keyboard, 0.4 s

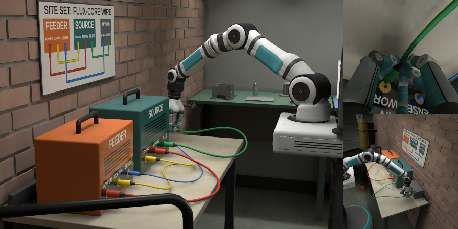R -5 503 2176, -12 99 4, -67 -5 -74, 8, tips 0 -16 146, 13 0 144, 2 4 140, -4 14 145, -16 -14 142. Base. Camera 1359, 0 20 98, 100 -1 0

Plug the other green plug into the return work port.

> a5 s1 j1 z15
